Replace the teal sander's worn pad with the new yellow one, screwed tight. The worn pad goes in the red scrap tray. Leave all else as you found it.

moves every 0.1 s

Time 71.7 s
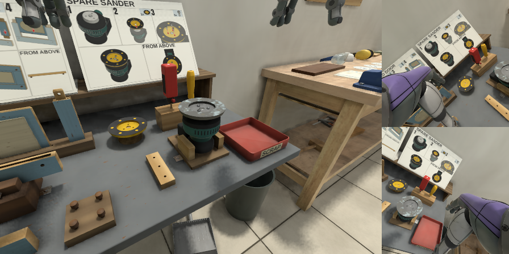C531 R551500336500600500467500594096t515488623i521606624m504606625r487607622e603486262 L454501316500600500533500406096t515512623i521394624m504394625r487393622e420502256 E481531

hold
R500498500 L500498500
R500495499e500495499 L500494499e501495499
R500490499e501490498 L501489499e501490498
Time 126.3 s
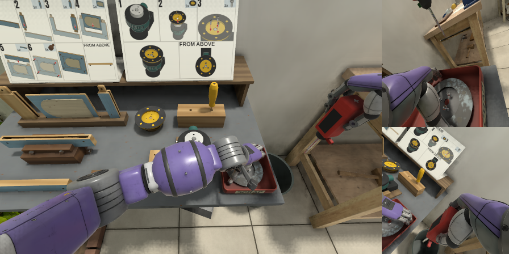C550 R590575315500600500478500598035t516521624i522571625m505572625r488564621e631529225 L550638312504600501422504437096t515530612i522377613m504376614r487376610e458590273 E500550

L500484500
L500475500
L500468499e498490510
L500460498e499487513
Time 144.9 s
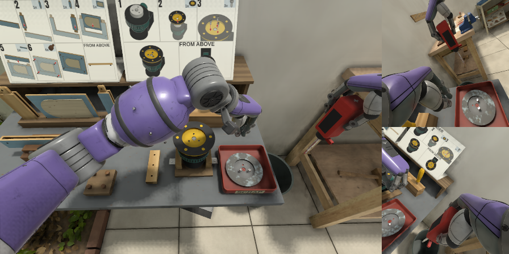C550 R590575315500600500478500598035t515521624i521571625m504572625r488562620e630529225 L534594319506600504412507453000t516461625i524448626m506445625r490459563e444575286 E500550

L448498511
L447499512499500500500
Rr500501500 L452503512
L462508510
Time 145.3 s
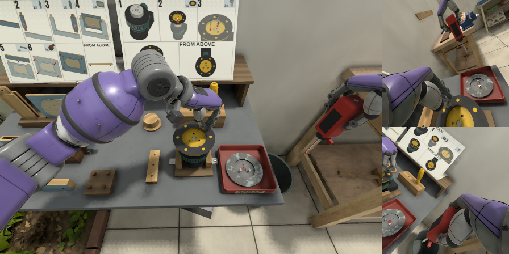C550 R590575315500600500478500598035t515521624i522571625m504572625r488562620e631529225 L512594324507600504412508454000t515461625i524448626m506445625r490460562e425574280 E500550

L477513505
L488516502
Rr500499500 L495514499
L499507499
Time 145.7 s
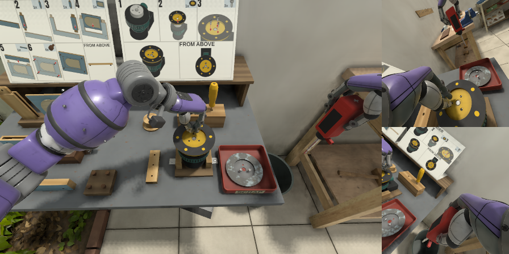C550 R590575315500600500478500598035t515521624i522571625m504572625r488562620e631529225 L505600325506600503412507453000t515461625i524448626m506445625r490460562e420575276 E500550

hold
Rr500501500
hold
hold
Rr500499500 L499501498
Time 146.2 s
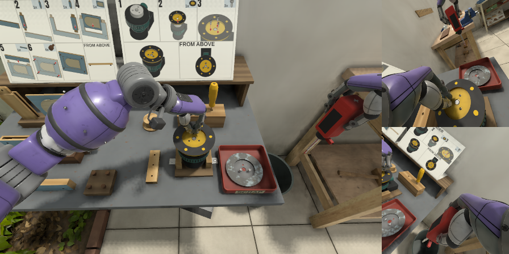C550 R590575315500600500478500598035t515521624i522571625m504572625r488563620e630529225 L505600325506600503412507454000t515461625i524448626m506445625r490460562e420575276 E500550

L499502498
L499502499
Rr500501501 L499503500
L499503499
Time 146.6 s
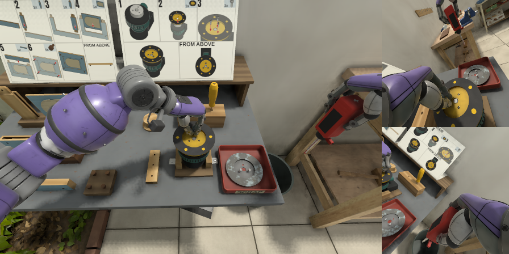C550 R590575315500600500478500598035t515521624i522571625m504572625r488562621e630529225 L505602325506600503412507454000t515461625i524448626m506445625r490460562e420576275 E500550

hold
Rr500503500
L500500500
Rr500501500
Rr501494498 Lt501496498i499501499m500502499
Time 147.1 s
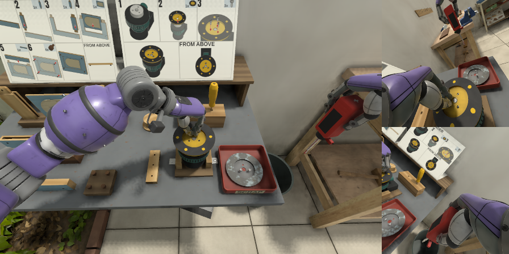C550 R590575315500600500478500598035t515521624i522571625m504572625r487565621e630529225 L505602324506600503412507453000t515461625i524448626m506445625r490460562e420576275 E500550

Lt500498500i500501500m500501500
Rr501497499 Lt500501500i500499500m500499500
Rr500503501
Lt500502500i500498500m500498500
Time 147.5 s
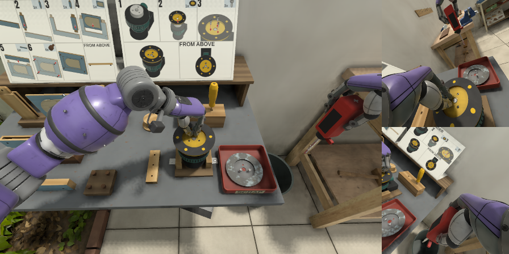C550 R590575315500600500478500598035t515521624i522571625m504572625r488561620e631529225 L505602324506600503412507453001t515462625i524448626m506444626r490460562e420576275 E500550

Lt500502500i500497500m500498500
Rr500500501 Lt500503500i500496500m500496500
Lt500504500i500493500m500495500r500500502
Lt500502500i500495500m500498500
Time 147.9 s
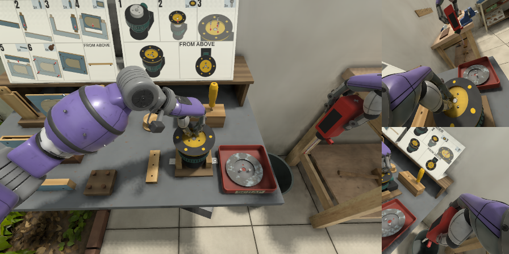C550 R590575315500600500478500598035t515521624i522571625m504572625r488562621e631529225 L505602324506600503412507453009t515465625i524443626m506440626r490460563e420576275 E500550

Rr500503500 Lr500500503
hold
hold
Rr500497499
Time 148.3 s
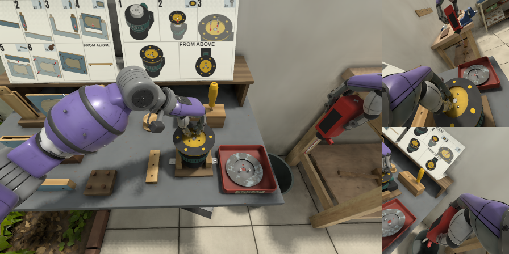C550 R590575315500600500478500598035t515521624i522571625m504572625r488564621e631529225 L505602324506600503412507453011t515466625i524440626m506440626r490460566e420576275 E500550

Rr500495498 L500495500
L501487501
Rr500500501 L502483500500499500500
Rr500503501 L504483498500497500500
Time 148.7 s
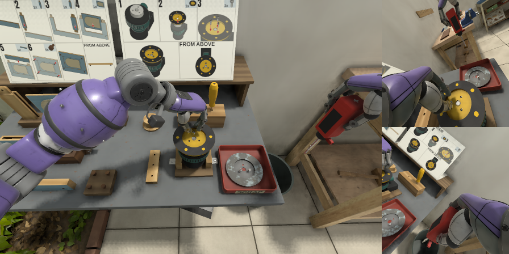C550 R590575315500600500478500598035t515521624i522571625m504572625r488561620e631529225 L505597325506600503412507453011t515466625i524440626m506440626r490460566e420574276 E500550

L510489495500493500500
Rr500504501 L519495493500489500500
Rr500499500 L525499491500485500500
L528499491500482500500
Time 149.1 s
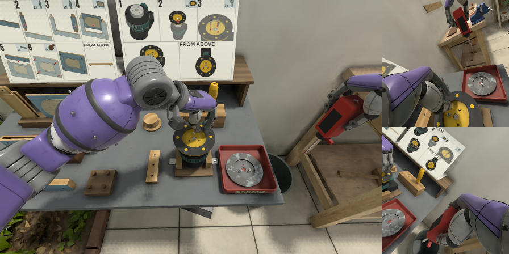C550 R590575315500600500478500598035t515521624i522571625m504572625r488564621e631529225 L513594322506600504421507439011t515466625i524440626m506440626r490460566e427576279 E500550

L528500490500481500500e530507508
Rr501500500 L528500490500481500500
Rr500501500 L529499489500481500500
L529499489500481500500
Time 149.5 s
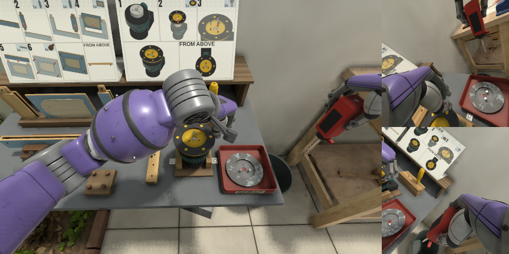C550 R590575315500600500478500598035t515521624i522571625m504572625r488563621e631529225 L525594318504600505442507419011t515466625i524440626m506440626r490460566e442579282 E500550

L530499489500481500500
Rr500499500 L529500489500482501500
L529503489501482501500
L528506490501482500500e538494501
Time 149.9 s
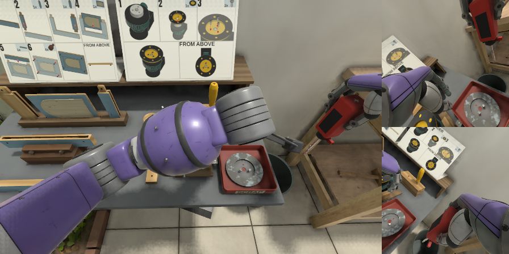C550 R590575315500600500478500598035t515521624i522571625m504572625r488562621e631529225 L538594313502600506468507406011t515466625i524440626m506440626r490460566e461581282 E500550

L523516492500485500500e523488506
Rr500501500 L517531493500489500500e512488507
L511544495500493500500e502494504
L504550498e495506497
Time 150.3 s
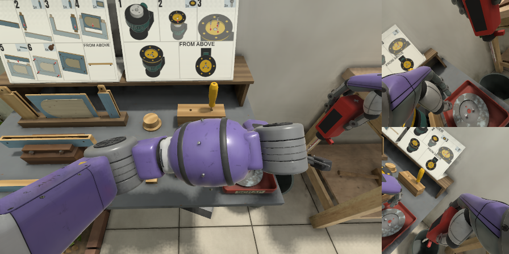C550 R590575315500600500478500598035t515521624i522571625m504572625r488563621e630529225 L546607310501600507485507401011t515466625i524440626m506440626r490460566e468577284 E500550

L499552499e493515490
Rr500499500 L498551499e494517487
L499540499e496513489
L499527498e498509492
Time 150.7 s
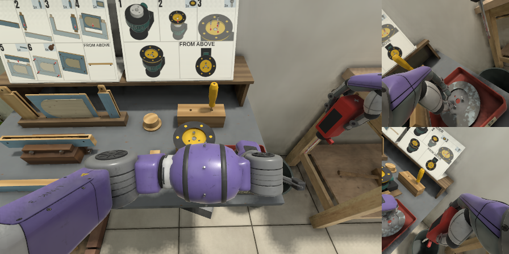C550 R590575315500600500478500598035t515521624i522571625m504572625r488562621e631529225 L546628310501600507485507401011t515466625i524440626m506440626r490460566e466583280 E500550

L499515498e499505496
Rr500501500
L500501500
hold
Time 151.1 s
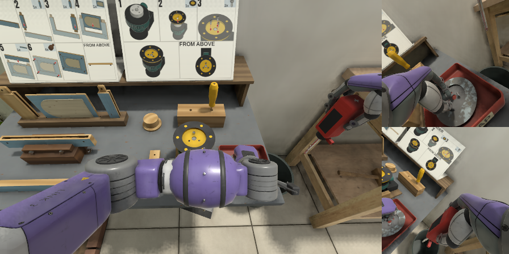C550 R590575315500600500478500598035t515521624i522571625m504572625r488563621e631529225 L546632309501600507485507401011t515466625i524440626m506440626r490460566e466584278 E500550

Rt506542483r500499500
L499502500
L498505500
Rt504542483r500502501 L499507500
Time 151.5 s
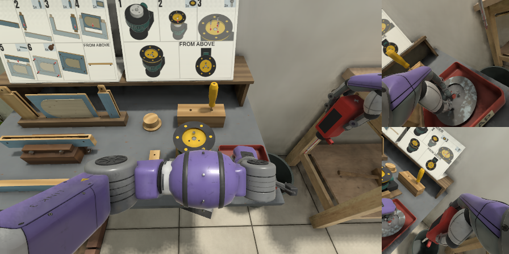C550 R590575315500600500478500598035t516521624i522571625m504572625r488562621e631529225 L546633309501600507485507401011t515466625i524440626m506440626r490460566e465585278 E500550

L500508501
Rr500503501 L500506501
hold
hold
Rr500499499 Lt500498500i500502500m500501500
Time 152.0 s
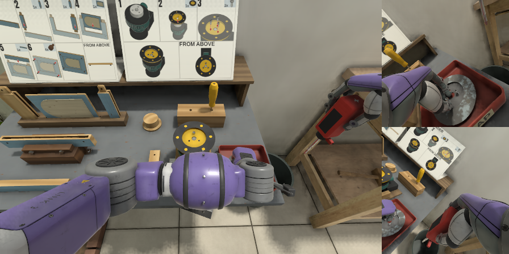C550 R590575315500600500478500598035t515521624i522571625m504572625r488565622e631529225 L546635310501600507485507401011t515466625i524440626m506440626r490460566e465585277 E500550

Lt500493500i500506500m500506500
Li500507500
Rr500497499 Lt500493499i500507499m500506499
Lt500496499i499503499m500501499
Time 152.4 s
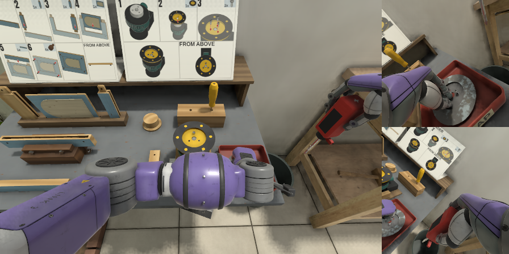C550 R590575315500600500478500598035t515521624i522571625m504572625r488563620e631529225 L546635310501600507485507401000t515461625i525446626m506445626r490460566e465585277 E500550

Lt500494498m500502499r500500499
Rr500501501 Lr500500498
Lm500502499
Rr500503501 Lt501496499r500500498
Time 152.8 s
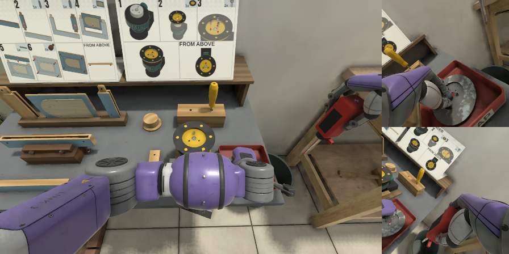C550 R590575315500600500478500598035t515521624i522571625m504572625r488563621e631529225 L546635310501600507485507401000t515460625i524445626m506445626r490460564e465585277 E500550

Rr500504501
hold
Rr500499500
Rr500496499 L500495500
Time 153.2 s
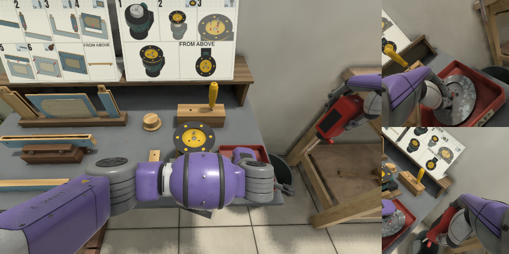C550 R590575315500600500478500598035t515521624i522571625m504572625r488565622e631529225 L546635310501600507485507401000t515460625i524445626m506445625r490459563e465585277 E500550

L499487500
Rr500501500 L499474501
L500461502e501487512
L502452502e504475520
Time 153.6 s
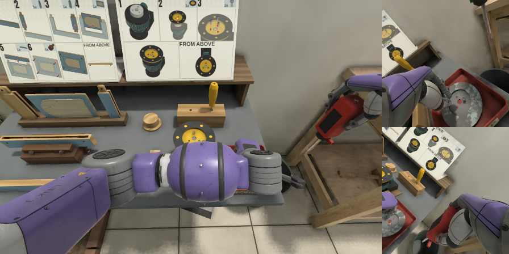C550 R590575315500600500478500598035t515521624i522571625m504572625r487564621e631529225 L546622310501600507485507401000t515460625i524445626m506445625r490460563e465582280 E500550

Rr500499500 L503448502e505463527
L498448503e501455529
L490448503e495457525
Rr500501500 L477456504500499500500e483471517
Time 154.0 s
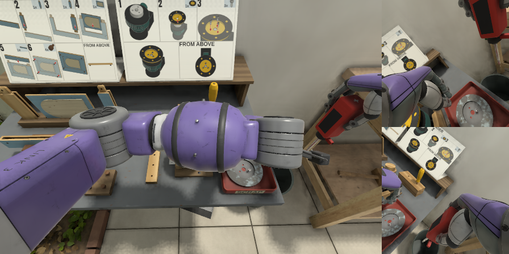C550 R590575315500600500478500598035t515521624i522571625m504572625r487563621e630529225 L543599311501600507485508401000t515460625i524445626m506445625r490460563e465565292 E500550

L464471505e470486509
L453484508499498501500e457494504
L448494509e450498498
Rr500499499 L446501509500499500500e446499493
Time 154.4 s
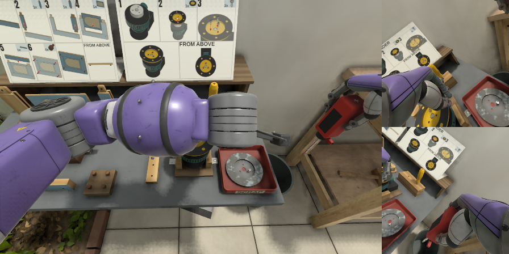C550 R590575315500600500478500598035t515521624i522571625m504572625r487564621e631529225 L522593315501600507487507401000t515460625i524445626m506445625r490460563e447561294 E500550

L447502509500499500500e446497490
Rr500498499 L453504508t499496499m500501500
Rr501497499 L462507507500499500500
L475511505500498500500
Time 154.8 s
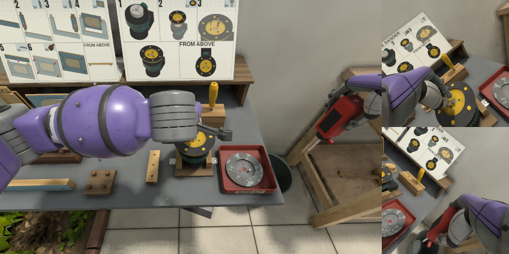C550 R590575315500600500478500598035t516521624i522571625m504572625r488562620e631529225 L503596318501600507489507401000t514460625i524445626m506444626r490460563e426561288 E500550

L489515503
Rr500500501 L497513502500500501500
hold
Rt504542483r500501501
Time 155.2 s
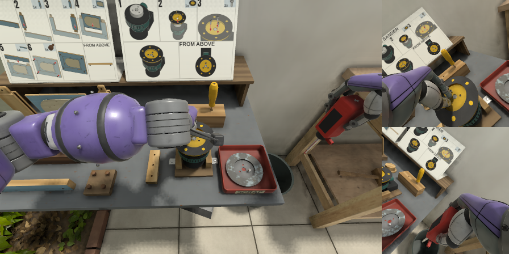C550 R590575315500600500478500598035t515521624i522571625m504572625r488562621e631529225 L502600318501600507489507401000t514459625i524445626m506444626r490460563e423562286 E500550

Rr499504501
hold
Rr500502500 L501501498
Rr500498499 L501502496
Rr501496499 L501503496
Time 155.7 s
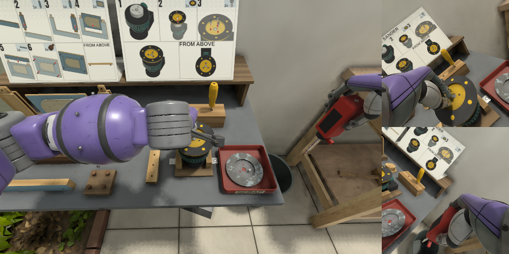C550 R590575315500600500478500598035t515521624i522571625m504572625r488565621e630529225 L502600318501600507489507401000t514459625i524445626m506444626r490460563e423563286 E500550

L500503498
L500503500t501497499m500502499
Rr500502501 L500503500
L501502499
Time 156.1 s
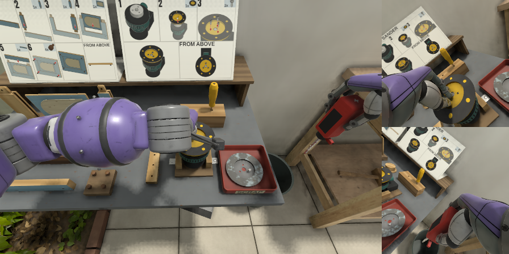C550 R590575315500600500478500598035t515521624i522571625m504572625r488563621e631529225 L502602317501600507489507401000t515460625i524445626m506445626r490460563e423564285 E500550

hold
L500500500
hold
hold
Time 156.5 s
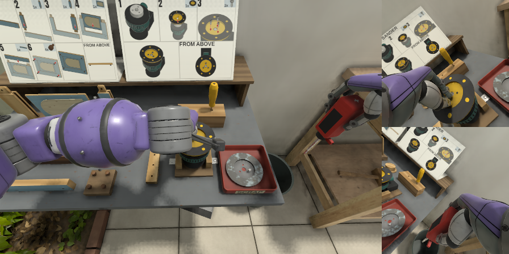C550 R590575315500600500478500598035t515521624i522571625m504572625r488564621e630529225 L502602317501600507489507401000t515460625i524445626m506445626r490460563e423564285 E500550

Lt500498500i500501500m500501500
Lt500501500i500499500m500499500
hold
Lt500502500i500498500m500498500
